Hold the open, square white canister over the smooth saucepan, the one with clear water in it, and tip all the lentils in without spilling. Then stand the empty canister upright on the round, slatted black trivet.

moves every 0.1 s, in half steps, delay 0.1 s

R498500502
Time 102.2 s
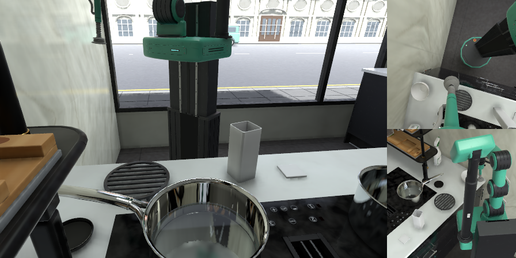C524 R426510443487599504589510545040e469404500

R507508494496494501500
R519522484488482503500
R535546466477464509500
R550570448468444513500
R558580440465432516500
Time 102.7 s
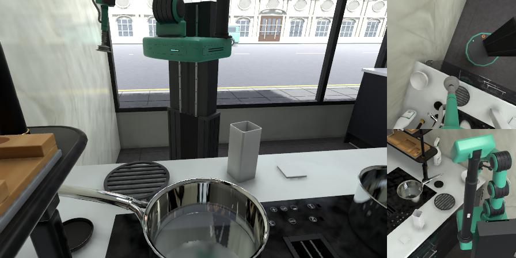C524 R432518437483598490578520560040e470404501

R562582437461426517500e496516474
R562576439461424519500
R565566443464426520500
R573558443464428520500
R582558445462426521500
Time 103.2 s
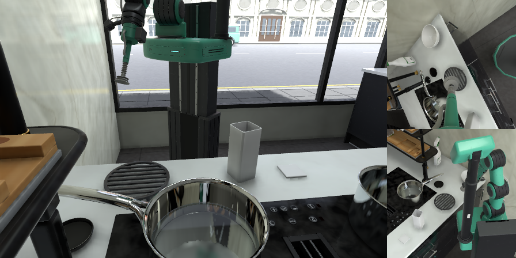C524 R451540418490583445513556582040e467411486

R587552450458428522500
R591548455455432520500
R594544463453434521500
R596542471452438523500
R598542480448444524500
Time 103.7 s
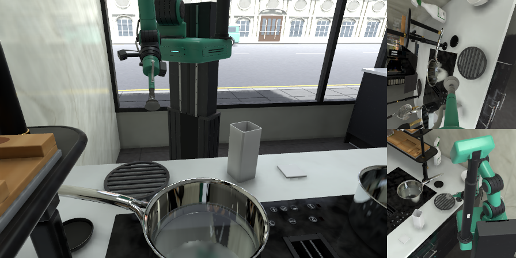C524 R476553406518556419455578544040e463435458

R603544492444448525500
R605546503442450525500
R608548517440454525500
R609546529440458525500
R611542539440460525500
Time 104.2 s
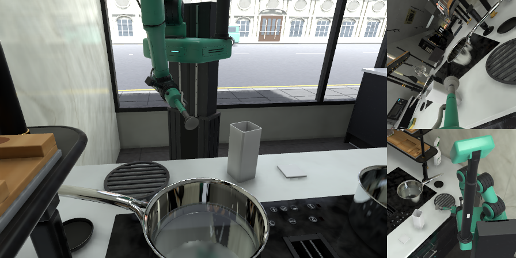C524 R506566407547519414431569477040e472476444

R597534542447468522500
R572524537460478515500
R544512523475486508500e524536552
R517504513491492504500
Re499496525
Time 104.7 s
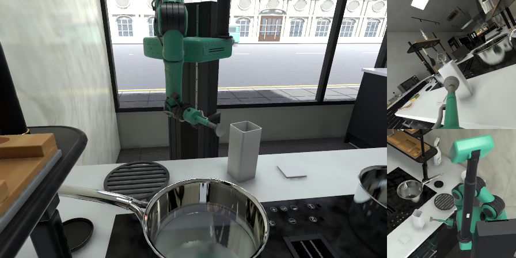C524 R523571414562499421431548446040e482494452

R498502500
hold
hold
hold
hold
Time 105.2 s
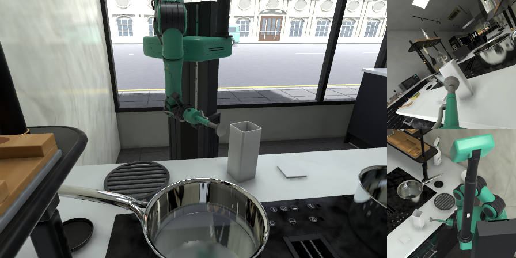C524 R523572414562500421431548446040e482494453

R497496503
hold
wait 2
R506502490
R516506478500500500460
R524508468
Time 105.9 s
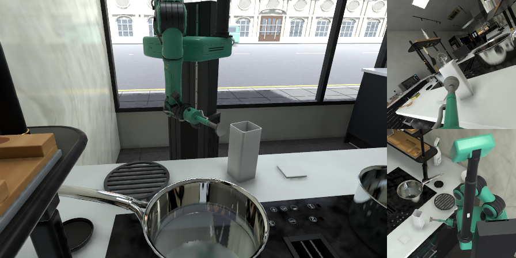C524 R524572413562500421431548446040e484494452

R526508461
R523506466
R519502473
R516500480
R513498483
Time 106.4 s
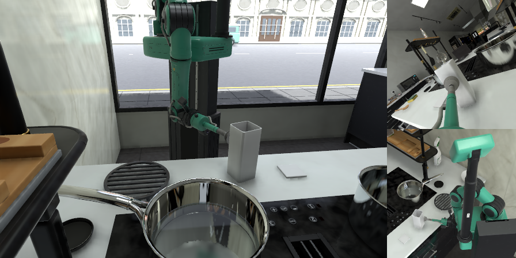C524 R530573404562500422431548446000e489494452

R510498488
R507500492
R501500496
hold
R504494489
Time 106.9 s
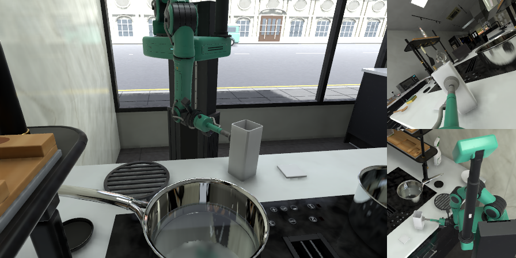C524 R532573403562500421431548446000e491494452

R504482491
R501458496
R500438498
R502428498
R501436496
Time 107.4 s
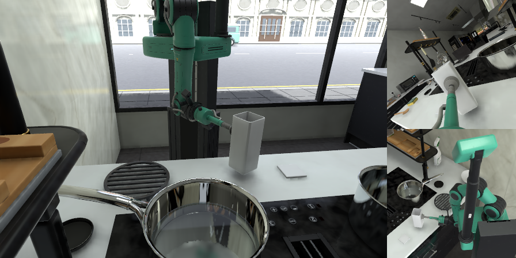C524 R532563402561501421430548446000e491481451

R501462496
R501488496
hold
hold
hold
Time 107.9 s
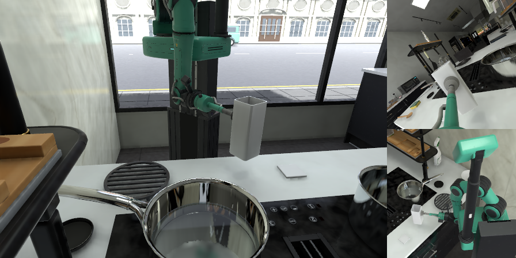C524 R532556401562500421431548446000e491476452

hold
R501502496
R503504493
hold
hold
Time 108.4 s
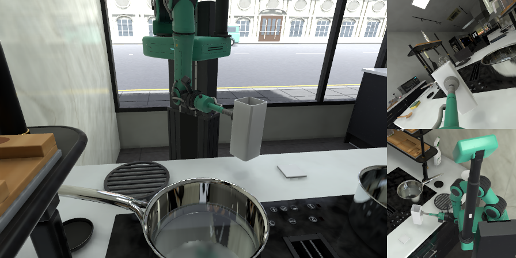C524 R533556401562500421431548446000e491477452

hold
R499486484500500498500
R495468468503500495500
R490452445506498490500
R485444423509498486500
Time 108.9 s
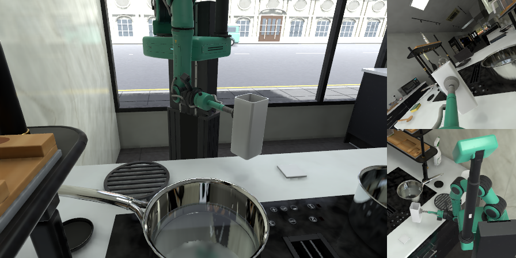C524 R531550395562500421433552447000e489471451

R482446410514500481500
R481454406517502476500
R483474412519500473500
R484492418521500473500
R483502424525502472500
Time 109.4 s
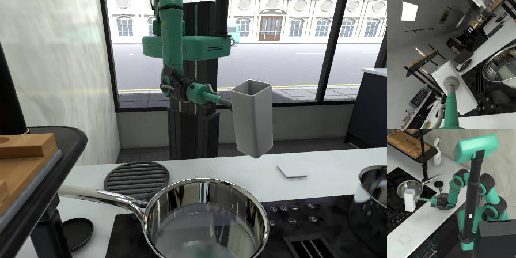C524 R527540374562499422445571456000e483464448

R485502434524502470500
R489502443522500471500
R491506449522500471500
R490512455522500471500
R494520462523500472500
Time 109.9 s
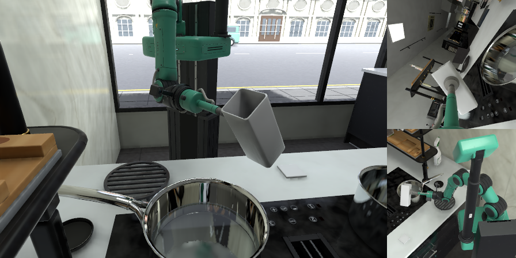C524 R523541357562499422471593476000e479471442

R496520470523500472500
R497516476524500470500
R497518486524500470500
R498518492522500471500
R499520496522500471500
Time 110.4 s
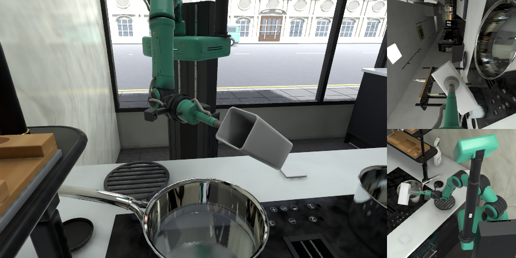C524 R522546352562500422498600498000e478476440

R499522496522500471500
R499526494522500471500
R496528493522500471500
R494528493524500470500
R492524492525500472500
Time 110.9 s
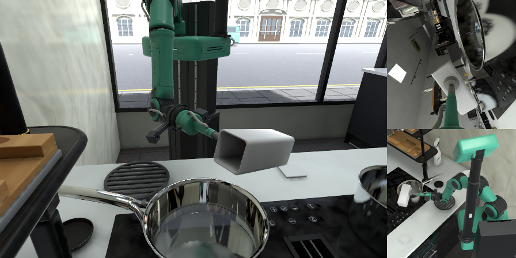C524 R521553351562499422525595519000e478483439

R490522490523500472500
R489518486522502471500
R489512486520502471500
R489506486519500473500
R489500488518500478500
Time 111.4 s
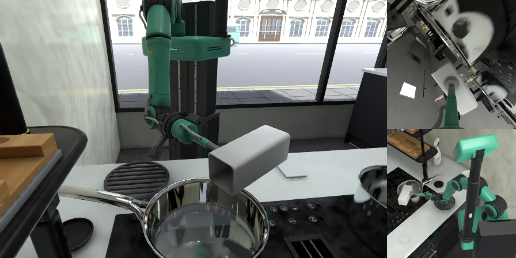C524 R518557349562499421548579537000e476488438

R489498488516500480500
R489494488514500481500
R490496490514500481500
R492496490513500483500
R492496490513500483500
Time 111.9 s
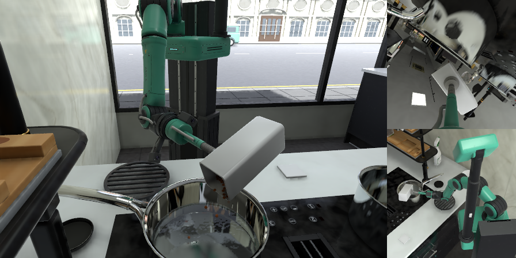C524 R515556346562500421561563548000e474487437

R491494488513500483500
R491494488513500483500
R492496490513500483500
R492496492513502483500
R492496492513502483500
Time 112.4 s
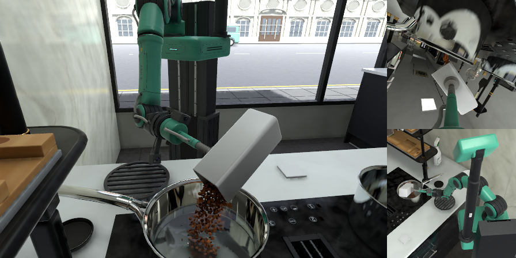C524 R512555344562500421570546555000e472486437

R492496490513500483500
R492498490513500483500
R492498492511500483500
R497500495506500490500
hold
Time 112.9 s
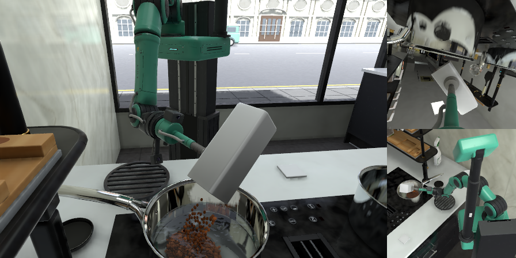C524 R510554342562499421575530559000e471487436

hold
hold
hold
hold
R502500500
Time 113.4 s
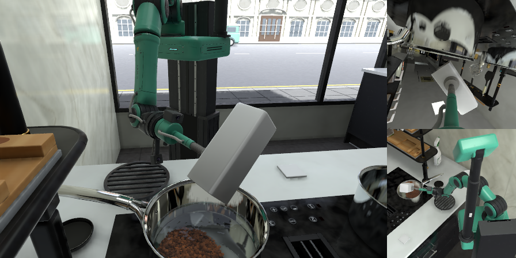C524 R510554342562500421575530559000e471486436

hold
hold
hold
R502500498495500507500
R502498500487500517500
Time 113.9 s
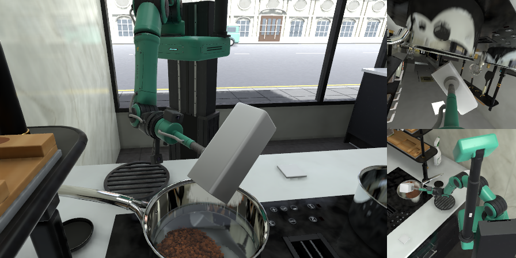C524 R510554342562500421574533558000e471486436

R500490500477502528500
R498484502471502535500
R492476508466500540500
R481472516466500542500
R469468527466500542500
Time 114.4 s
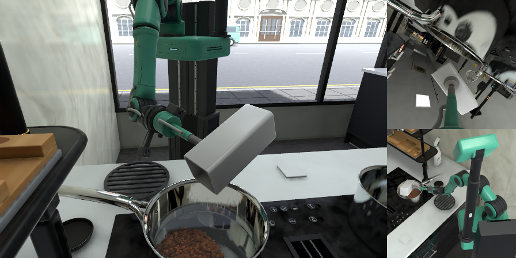C524 R507548345561500421557569544000e469480438

R461468535466500542500
R450468542466500540500
R443472547466500540500
R438478553466498540500
R435484557466498540500
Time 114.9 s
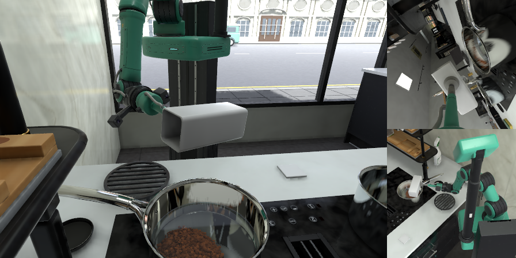C524 R495541357561500421526594520000e462470442

R433492560466500540500
R429498561466500540500
R429500561466498540500
R431500560466498542500
R435502557466500542500
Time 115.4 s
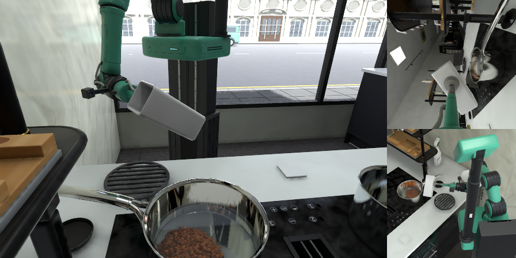C524 R474539376561500421483598487000e445464453

R438504553466500540500
R445512547466498540500
R452522541466498540500
R458544534466500542500
R469564525468500542500
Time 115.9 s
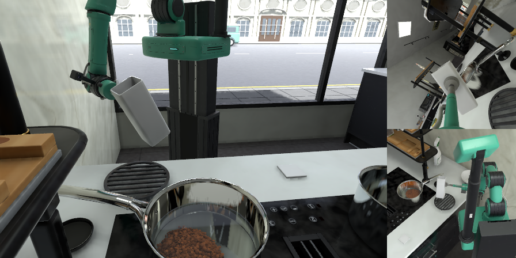C524 R459544390562499421447574458000e434469461

R481576514468500540500
R489580506469502537500
R497570503481502525500
R500552498
R502528498
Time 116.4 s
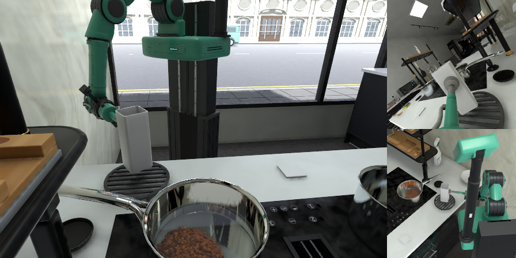C524 R456563392561499421431548446000e431488463

R502510498
R500502498502498502500
hold
hold
R501500496
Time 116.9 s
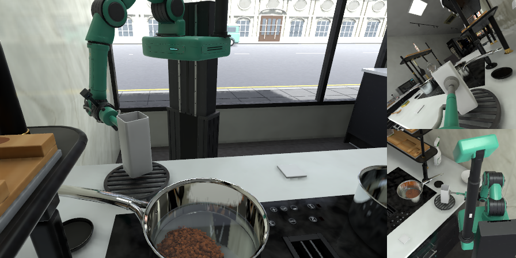C524 R456564393562500421431548446000e431488463

hold
R501500494
hold
R499500494
hold
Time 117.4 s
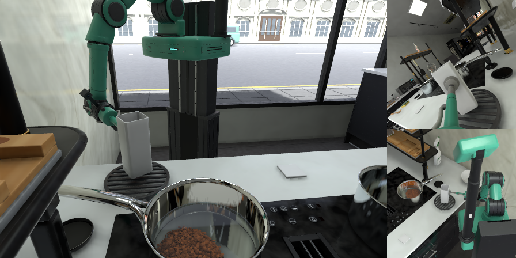C524 R456564392562500421431548446000e431489462

hold
hold
R502508498
R502516498
R502520498
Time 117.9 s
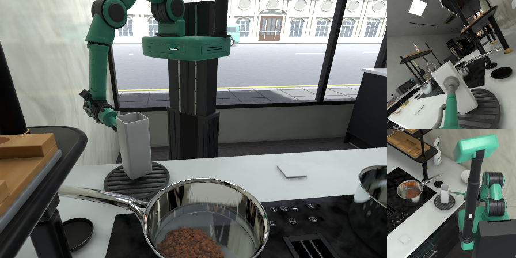C524 R456566392562500421431548446000e431490462

R499520496
R499516496
R502510498500500500530
R500506500
R498502502
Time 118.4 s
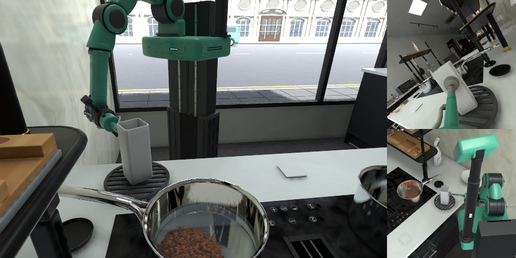C524 R456569392562499421431548446000e431494463

R498502500
hold
hold
hold
hold
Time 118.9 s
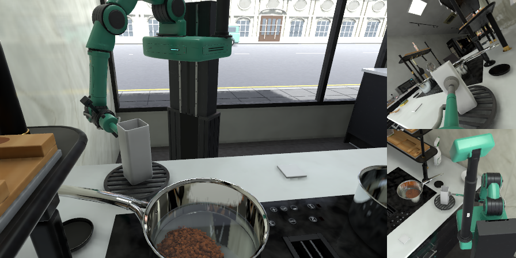C524 R456569392562500421431548446040e430494463

hold
hold
hold
R499498504
R500498508
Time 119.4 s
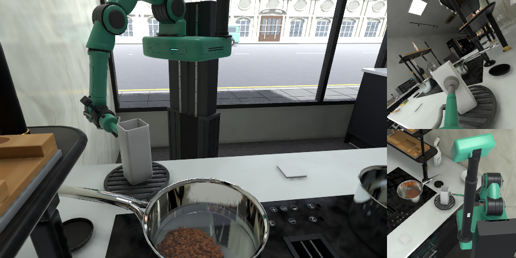C524 R456570392562500421431548446040e430494463

R500496510
hold
hold
R497498505
R485494518
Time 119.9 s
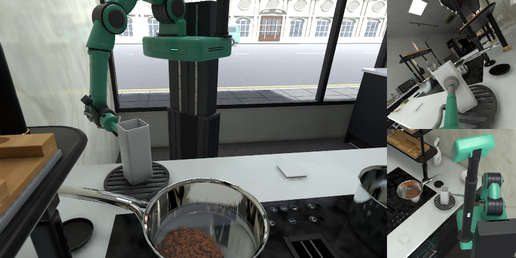C524 R456569393562500421431548446040e430493464

R475488534
R461476554
R451466564
R454458559
R467458546
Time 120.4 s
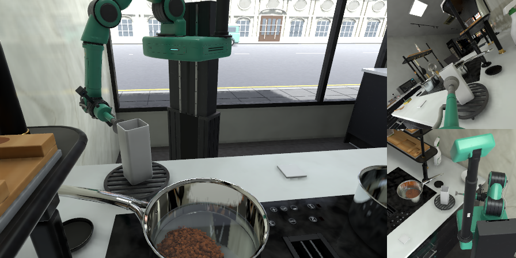C524 R445563406561500421431548446040e422486473

R483472524
hold
R500498502
hold
hold
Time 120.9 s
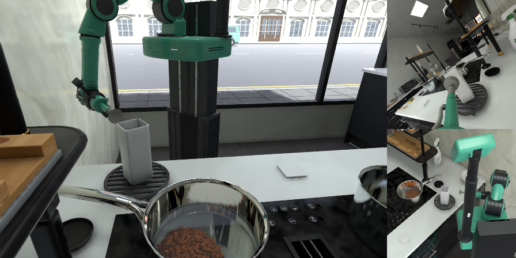C524 R443559409562500421431548446040e421483476

hold
hold
hold
hold
hold
